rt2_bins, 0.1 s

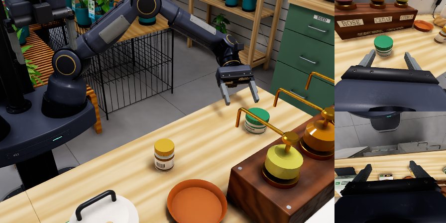R 374 53 312, 0 0 -100, 0 100 0, 110. L 543 559 63, 82 -42 -39, -45 -89 0, 84. Camera 1063 -119 624, -65 48 -59, 59 80 0

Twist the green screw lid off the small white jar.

0 128 128 128 128 128 128 0 130 130 127 127 127 132 60
